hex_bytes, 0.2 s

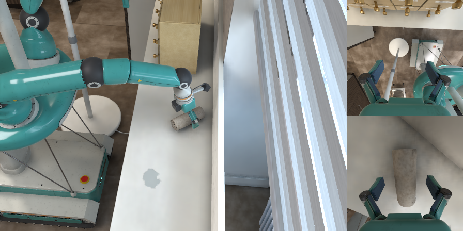R 79 1088 904, 15 99 9, 54 0 -84, 96. L -167 865 1348, 0 100 0, -8 0 -100, 96. Camera 1115, 2 77 64, 100 -2 0

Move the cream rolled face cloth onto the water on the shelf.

800800800800800800000800800800800800800000
